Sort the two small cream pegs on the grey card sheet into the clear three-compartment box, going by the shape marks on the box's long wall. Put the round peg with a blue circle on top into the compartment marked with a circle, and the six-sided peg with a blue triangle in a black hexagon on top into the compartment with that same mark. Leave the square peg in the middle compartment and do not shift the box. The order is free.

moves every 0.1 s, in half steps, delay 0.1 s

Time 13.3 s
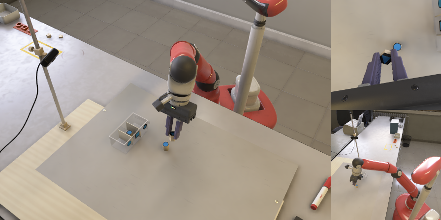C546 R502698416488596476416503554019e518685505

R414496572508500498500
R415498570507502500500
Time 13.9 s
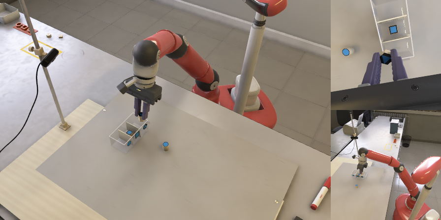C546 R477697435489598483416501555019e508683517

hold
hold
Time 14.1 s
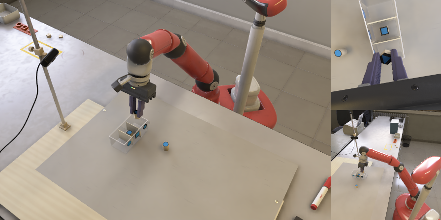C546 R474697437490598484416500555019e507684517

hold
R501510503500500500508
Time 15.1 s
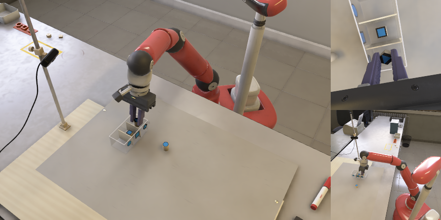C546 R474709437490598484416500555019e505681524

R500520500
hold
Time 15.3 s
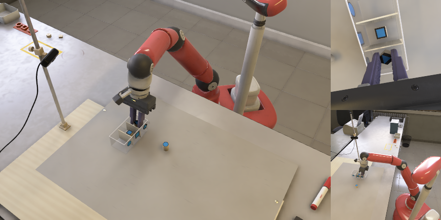C546 R474711437490598484416500555019e505681525

hold
hold
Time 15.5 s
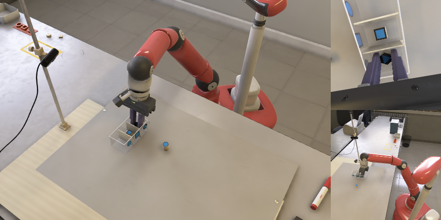C546 R473713437490598484416500555019e505681526

R503498502499500502514
R502498501499500502504
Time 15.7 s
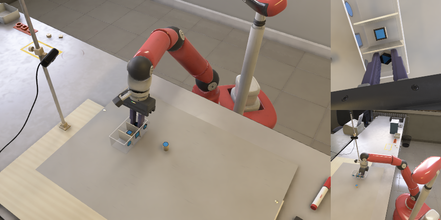C546 R473713437490598484416500555019e505681526

hold
hold
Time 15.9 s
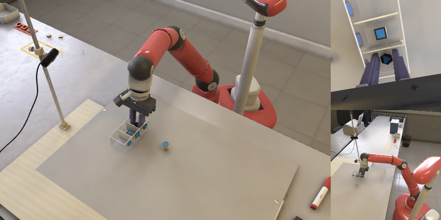C546 R473713437489598484416500555023e505681526

R502496504
R502482504
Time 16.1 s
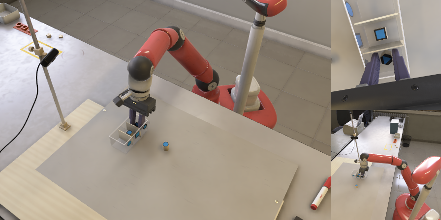C546 R473713437489598484416500555023e505681526

R502466504
R503450502
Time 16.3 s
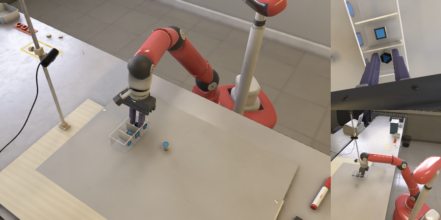C546 R474711437489598484416500555023e505681526

R507444500
R527446485499500502500
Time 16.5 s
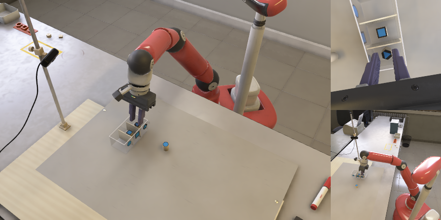C546 R474705437489598484416500555023e506681524

R550458467495500504526
R573474448492500504500
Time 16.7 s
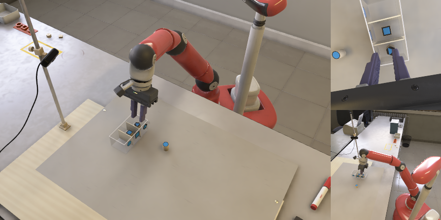C546 R477700435489598483416500555025e507682520

R585490440491502506500e527502465
R587506438491500506500
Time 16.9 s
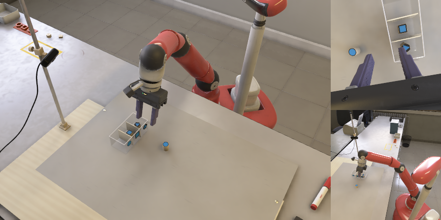C546 R485698429487597480416500555049e511682517

R580514444492500504500
R559522461495500504500
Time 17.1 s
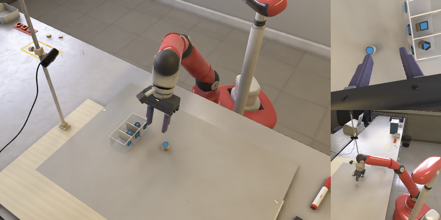C546 R495700421485596477417500555049e515682513

R536530476496500502500
R515522493
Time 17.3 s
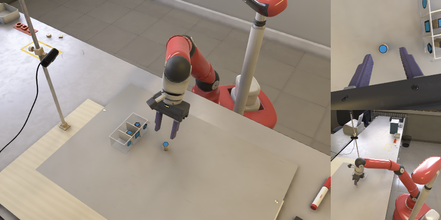C546 R499702419484596476417499555049e515682512

hold
hold
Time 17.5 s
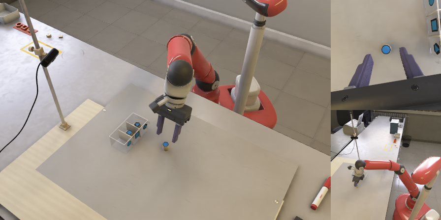C546 R500704418484596476417500555049e515681513

R502498501
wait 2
R498512499
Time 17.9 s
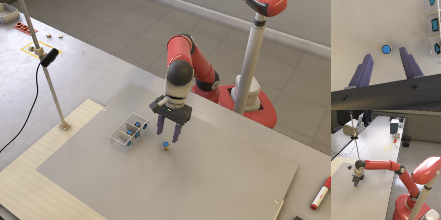C546 R500704418484596475417500555049e515681513

R496526495
R495534494
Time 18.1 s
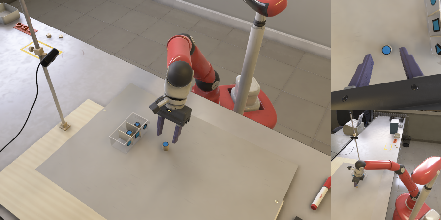C546 R500706417484596475417500555049e515681513

R496534495
R498530496
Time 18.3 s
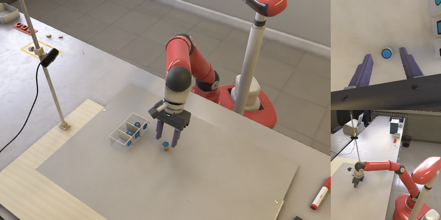C546 R499710417484596476417500555049e514681514

R498524496
R500512500
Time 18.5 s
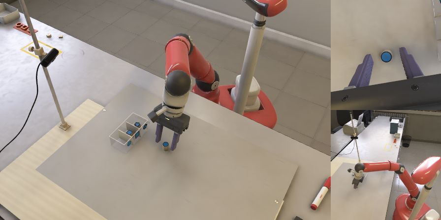C546 R499713416484596476417500555049e514681514

hold
hold
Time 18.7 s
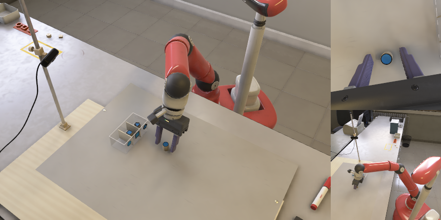C546 R498714416484596476417500555049e513682514

R502498501500500500460
R502498501500500500460
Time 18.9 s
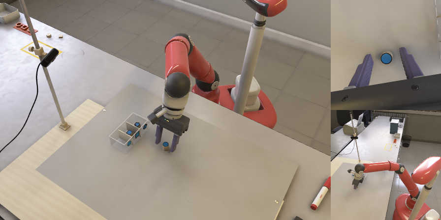C546 R499714416484596475417500555049e513681514

R501498503500500500460
R501498503499500502470
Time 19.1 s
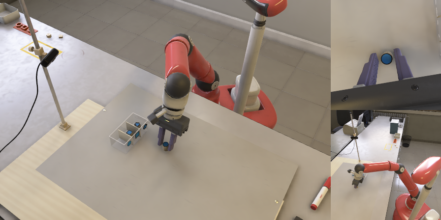C546 R499714416484596476417500555022e513682514

hold
R502498501500500500500
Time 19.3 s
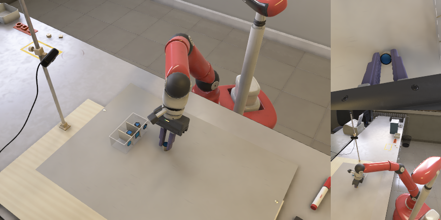C546 R499714416483595475417500555019e513681514

hold
hold
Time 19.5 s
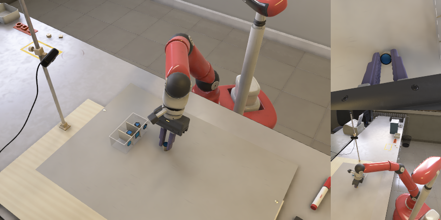C546 R499714416484596475417500555019e513681514

R502498504
hold
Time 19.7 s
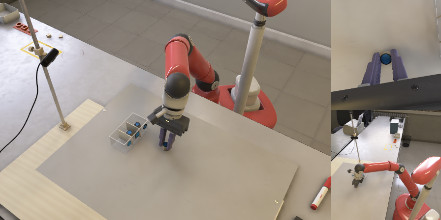C546 R499714416484596476417500555019e513682514

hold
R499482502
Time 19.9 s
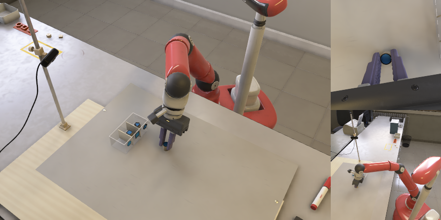C546 R499714416484596475417500555019e513681514

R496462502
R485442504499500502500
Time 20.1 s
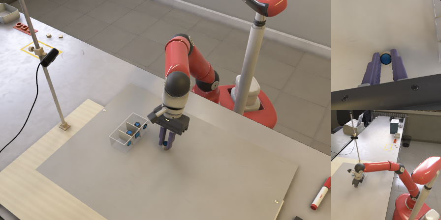C546 R498712416484596476417500555019e513682514

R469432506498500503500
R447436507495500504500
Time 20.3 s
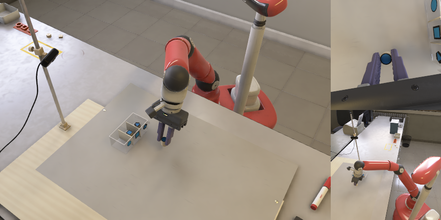C546 R496706416483595475417500555020e514682512

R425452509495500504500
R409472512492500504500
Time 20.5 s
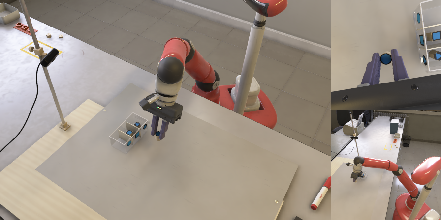C546 R490700416482595473416500555021e515684509

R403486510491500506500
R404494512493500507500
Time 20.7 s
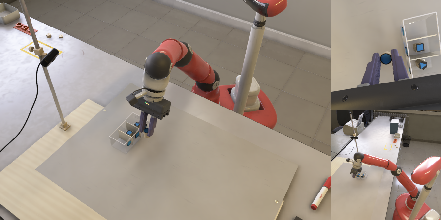C546 R481698417481594471416500555021e513686507

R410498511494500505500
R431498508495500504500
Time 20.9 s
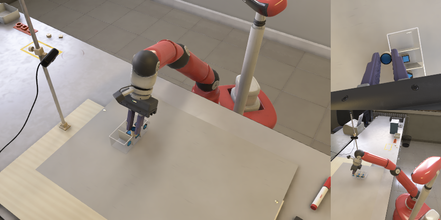C546 R471697418479593469416500555021e510688507

R451498507495502504500
R477498506
